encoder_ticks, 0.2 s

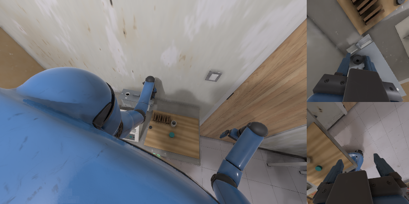R joints 4 20 92 0 -112 -4, 547 -251 216, 0 0 -100, 0 -100 0, 94. L joints 25 25 73 0 -98 -137, 541 428 155, 0 0 -100, -93 37 0, 44. Torso joints 840. Base. Head 38 55. Camera 87 44 936, 45 35 -82, 62 -79 0
2097,2277,3089,2048,778,1999,94,2330,2334,2875,2049,938,493,44,840,0,0,2048,2480,2674

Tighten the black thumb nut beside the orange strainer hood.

2097,2277,3089,2048,778,1999,94,2330,2334,2874,2049,939,664,44,840,0,0,2048,2480,2674
